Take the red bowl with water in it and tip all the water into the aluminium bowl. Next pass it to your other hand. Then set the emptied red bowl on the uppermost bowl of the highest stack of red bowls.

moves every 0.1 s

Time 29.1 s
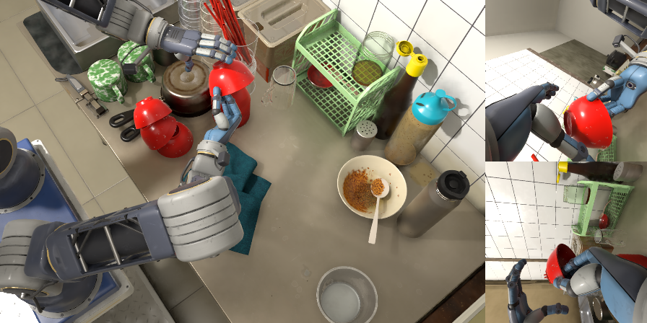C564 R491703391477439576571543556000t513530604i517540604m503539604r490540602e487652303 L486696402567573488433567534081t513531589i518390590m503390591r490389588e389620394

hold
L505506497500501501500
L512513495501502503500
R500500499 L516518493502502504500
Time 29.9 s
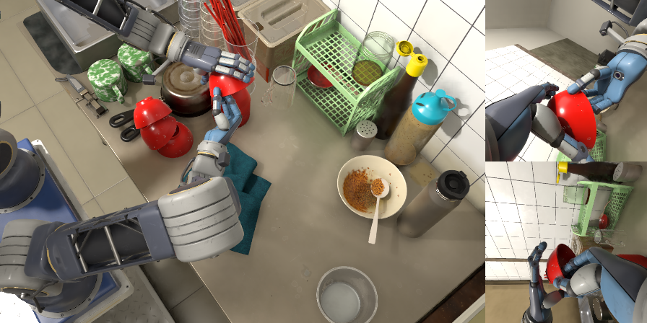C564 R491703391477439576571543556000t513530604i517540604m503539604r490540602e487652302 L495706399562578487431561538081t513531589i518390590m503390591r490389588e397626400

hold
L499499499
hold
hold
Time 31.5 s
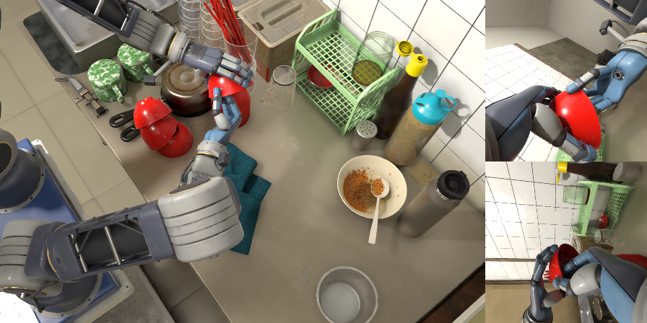C564 R491703391477439576571543556000t513530604i517540605m504538603r489540601e487652302 L495707399561578487430561537081t513515601i518409602m503410604r490410602e397626400

Rt499513495i499490495m500499499r501499500 Lt500486503i500513504m500508502
Rt500500501i499500500m500499500 Lt500486503i500516505m500511502r500506500
Rt500498500i499502500m500502500r499503500 Lt500488503i499518505
Rt500497499i499504500m500504500r499505500 Lt499487503
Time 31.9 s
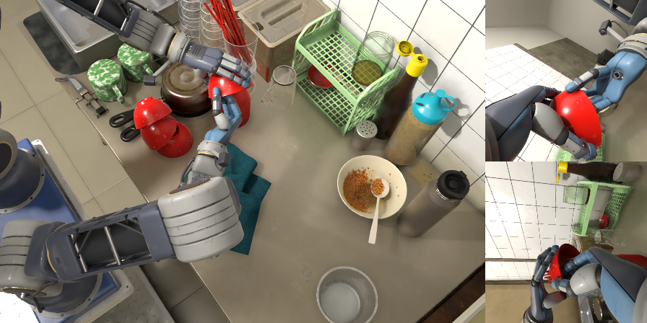C564 R491703391477439576571543556001t514527604i517542605m504539603r490540601e487652302 L495707399561578487430561538081t514515601i517410604m503411605r490416602e397626401

Rt499491499i500515501m501515501r499515501 Lt498486503r500501500
Rt499483500i500523500m501519502r500519501 Li500515504m500508501
Rt499489501i500518500m500515502
Rm499512501r500509500
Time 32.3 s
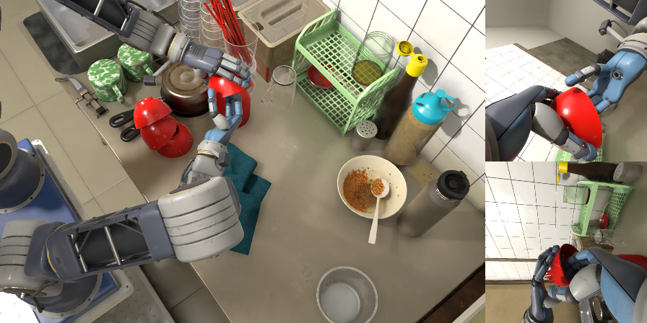C564 R491703391477439576571543556034t512514604i517563605m504558605r489559602e487652302 L495707399561578487430561538081t514515601i518410604m503412605r490416602e397626401

Rr500507500
Rt500501500m500505500
Rm500502500 Lt497485503
hold
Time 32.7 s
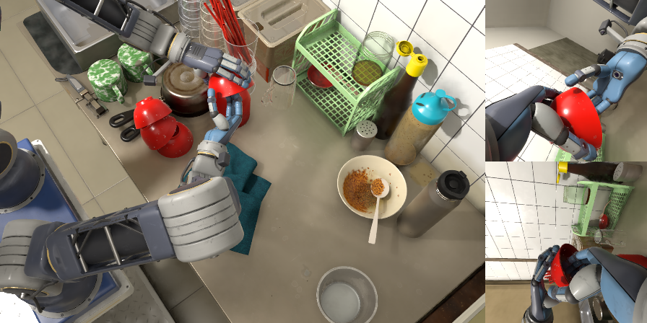C564 R491703391477439576571543556037t513515604i517564605m504564605r489565602e487652302 L495707399561578487430561538081t513515601i518410604m503412605r490416602e397626401

R501502495 L498497503501500500500
R503508487 L495494508503500501500
R508512477 L495499510506499503500
R513513468e505510476 L497511507509498505500
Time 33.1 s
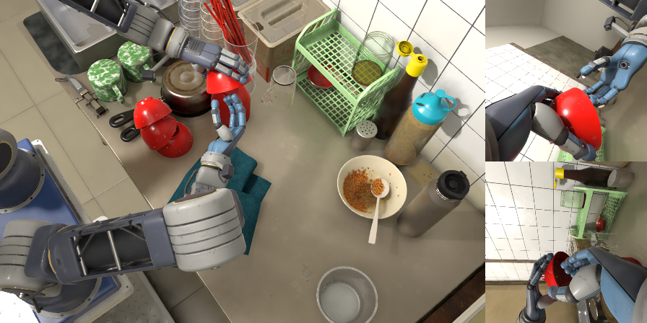C564 R494707384477439576571543556037t513515604i517564605m503564605r489565602e488654299 L494707402559581492428556541081t513515601i518410604m503412605r490416602e396625399

R519510461 L500520503513498507500
R522506457 L501525500515497508500
R522502459 L501527499516497509500
R520500464 L502528500516497509500t499486503i500516504m501508501r500501501
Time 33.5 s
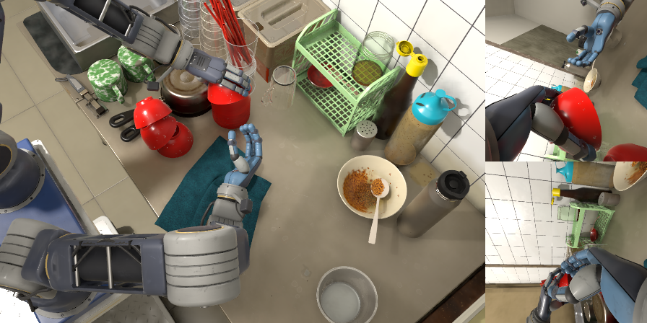C564 R503709367477439576571543556037t513515604i517564605m503564605r489565602e487655287 L494718404549586513421538548081t512515601i518410604m503412605r490416602e400625397

R517498471 L502527504516497509500
R512498479 L502525507516497509500
R506499488 L502522513516497509500
L501519517516497509500
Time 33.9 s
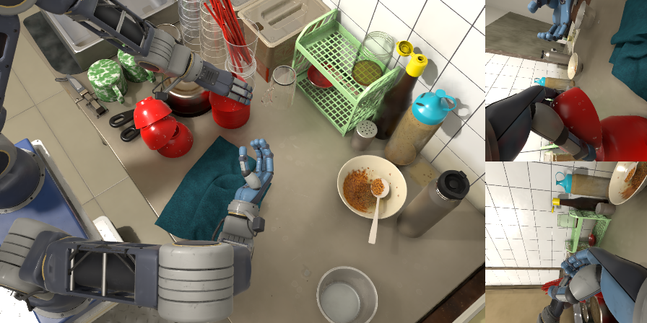C564 R508709360477439576571543556037t513515604i517564605m503564605r489565602e486654282 L495729409536587535415515550081t513515601i518410604m504412605r490416603e408627394

L501514520515497508500
L501510519513497507500
L500507519510498506500
L499504518
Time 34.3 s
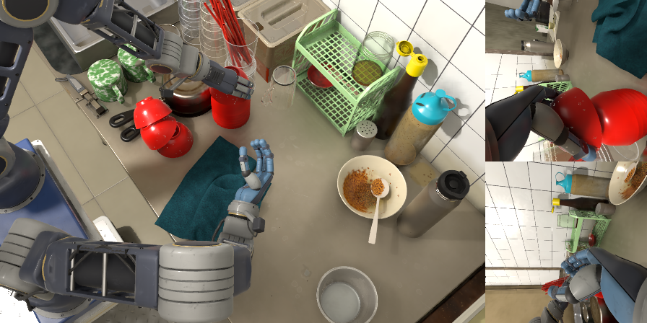C564 R508709360477439576571543556037t513515604i517564605m503564605r489565602e486654282 L495734417526583550413498549081t513515601i518410604m504412605r490416603e415629389

L499502514502499501500t500487503i498516504m499507501r500501500
R499499499 L499500506
hold
hold
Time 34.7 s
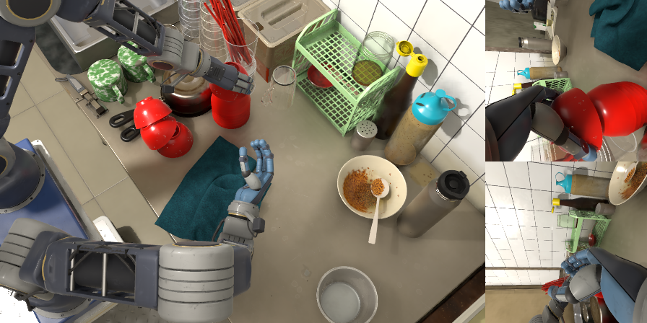C564 R508709360477439576571543556037t513515604i517564605m503564605r489565602e486654282 L495734420526582551412498548081t513515601i517411604m503412605r490417603e415630390

hold
hold
hold
R499498501
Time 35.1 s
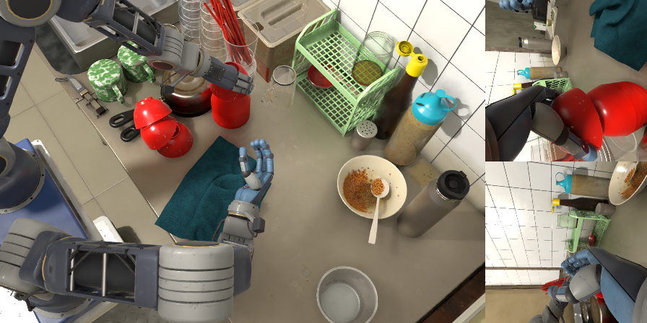C564 R508709360477439576571543556037t513515604i517564605m503564605r489565602e486654282 L495734420526582551412498548081t513516601i517411604m503412605r490417603e415630390

hold
hold
hold
L499507499t498487503m501506500
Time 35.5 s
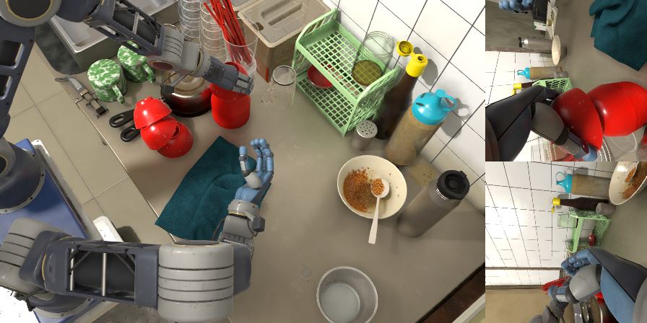C564 R508709360477439576571543556037t513515604i517564605m503564605r489565602e486654282 L495734420526582551412498548081t513516601i517411604m503412605r490417603e415630390

L499515499
L499522499
L499523500501500499500
L499521500
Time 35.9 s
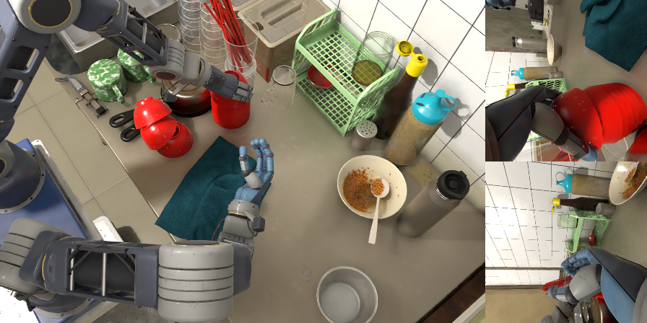C564 R508709360477439576571543556037t513515604i517564605m503564605r489565602e486654282 L495744420526582551412498548081t513516601i517411604m503413605r490417603e421634391

L499517499
L499511499
L499507500
hold
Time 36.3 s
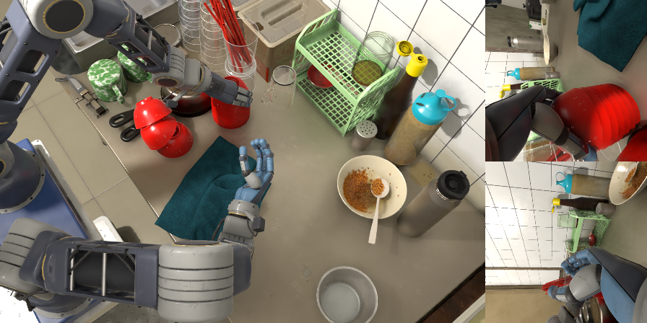C564 R508709360477439576571543556037t513515604i517564605m503564605r489565602e486654282 L495749420526582551412498548081t513516601i517411604m503413605r490417603e425638391

hold
hold
hold
Lt501491503i500510503m500504501
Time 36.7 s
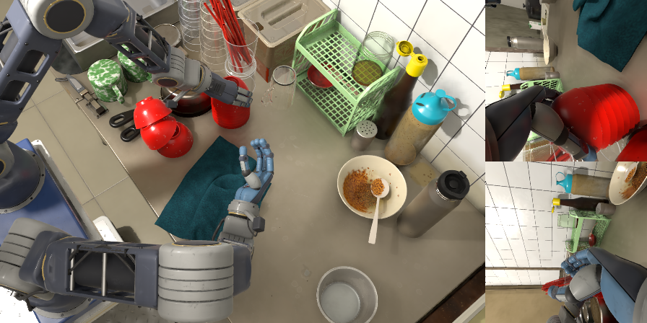C564 R508709360477439576571543556037t513515604i517564605m503564605r489565602e486654282 L495749420526582551412498548081t513516601i517411604m503413605r490417603e425638391

Lt500498501i500502501m500501500
Lt500501499i500498499m500498500r500498500
Lt500503498i500495497m500496499r500496500
Lt500505497i500492495m500491496r500491498
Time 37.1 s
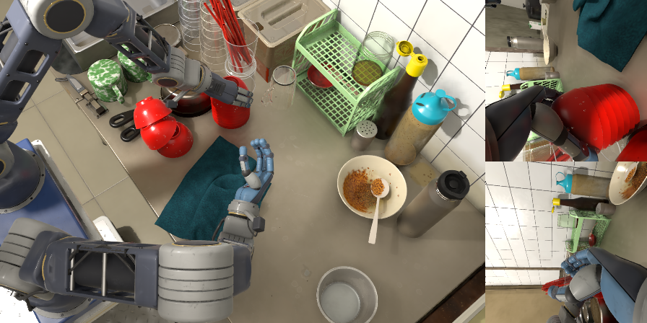C564 R508709360477439576571543556037t513515604i517564605m503564605r489565602e486654282 L495749420526582551412498548081t513519599i518409603m503410605r490414603e425638391

Lt500511491i500485490m500488492r500484493
Lt501508493m500490493
Lt499503497i500491493m500492495
Li500498498r500494496
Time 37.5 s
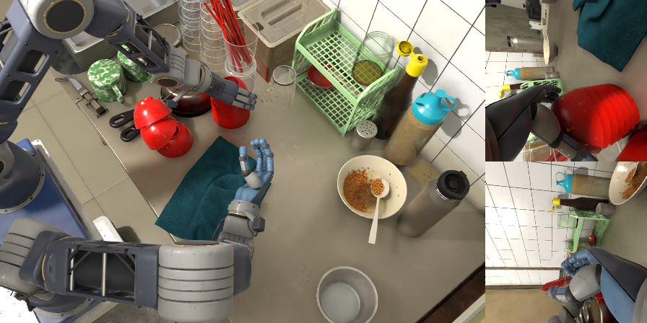C564 R508709360477439576571543556037t513515604i517564605m503564605r489565602e486654282 L495749420526582551412498548081t513527593i518395594m503397597r489399596e425638391

hold
L499498498t500499501
L497492495
L495485491
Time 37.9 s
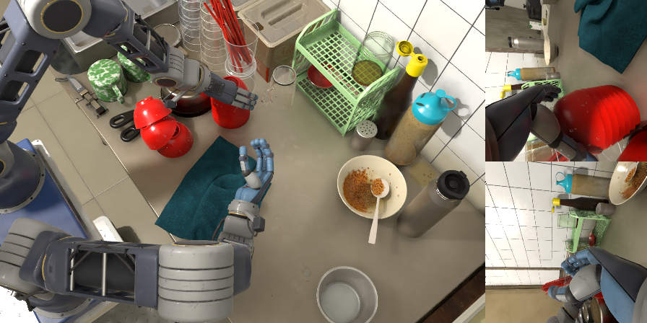C564 R508709360477439576571543556037t513515604i517564605m503564605r489565602e486654282 L495747419526582551412498548081t512525594i518396595m503396596r489396593e425637391

L492477485i500501500
L489472480
L487470475
L484471472
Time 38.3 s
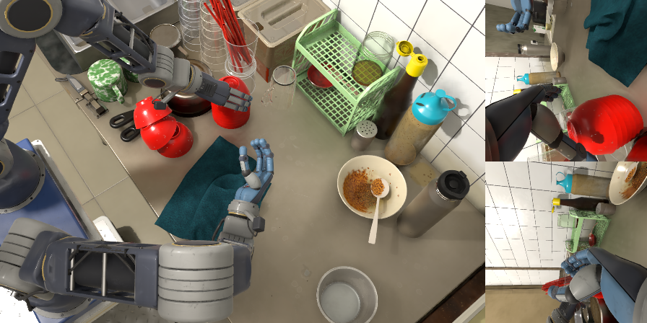C564 R508709360477439576571543556037t513515604i517564605m503564605r489565602e486654282 L490735410526582551412498548081t513525595i518397595m503396596r489396593e418628383

L483474470
L483479471
L486485475
L489490482
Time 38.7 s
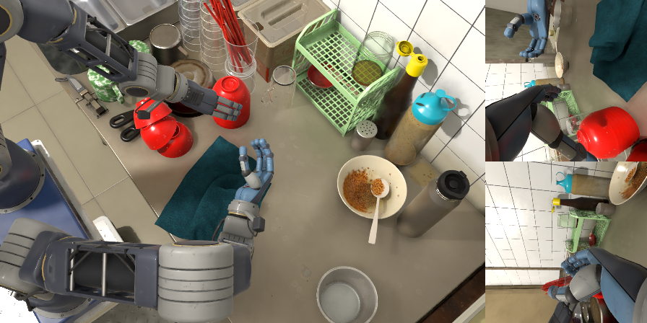C564 R508709360477439576571543556037t513515604i517564605m503564605r489565602e486654282 L484728398527582551412498548081t513525595i518397595m503396596r489396593e409620373

L494495491
hold
hold
hold
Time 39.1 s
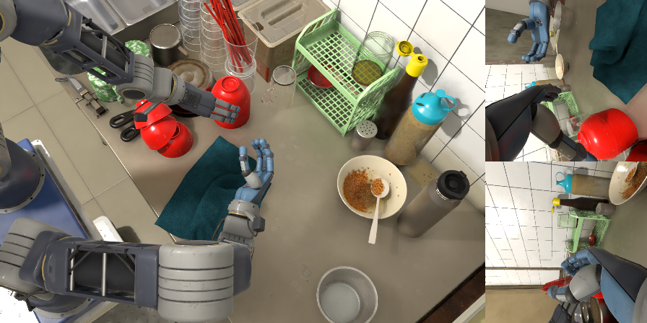C564 R508709360477439576571543556037t513515604i517564605m503564605r489565602e486654282 L483727397526582551412498548081t513525595i518397595m503396596r489396593e407619372

hold
hold
hold
hold
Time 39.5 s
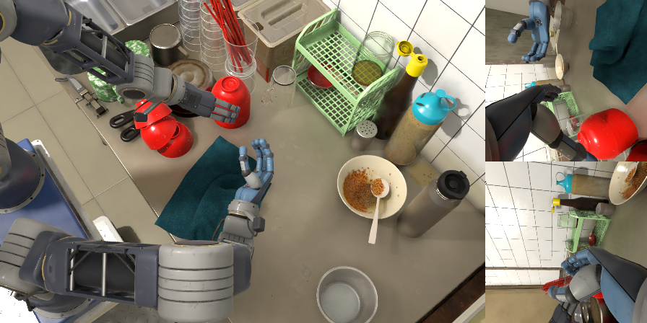C564 R508709360477439576571543556037t513515604i517564605m503564605r489565602e486654282 L483727397526582551412498548081t513525595i518397595m503396596r489396593e407619372

hold
hold
hold
hold
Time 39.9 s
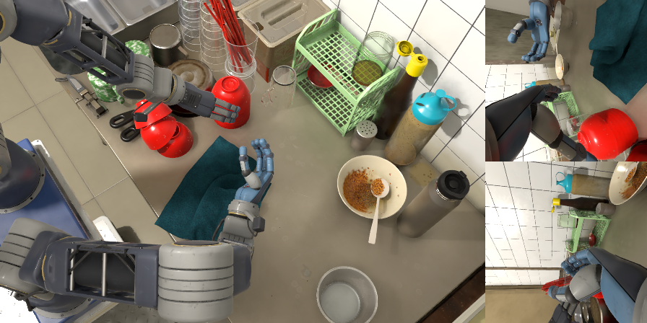C564 R508709360477439576571543556037t513515604i517564605m503564605r489565602e486654282 L483727397526582551412498548081t513525595i518397595m503396596r489396593e407619372

hold
hold
hold
hold
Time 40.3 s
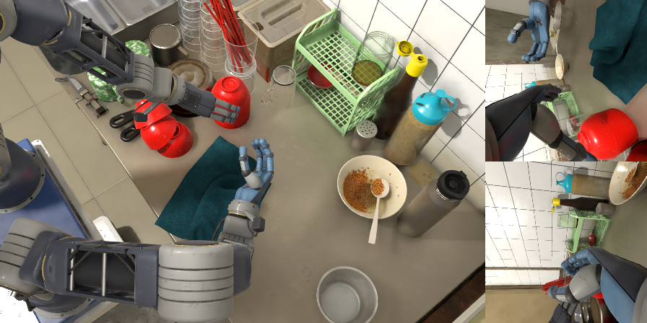C564 R508709360477439576571543556037t513515604i517564605m503564605r489565602e486654282 L483727397526582551412498548081t513525595i518397595m503396596r489396593e407619372

done
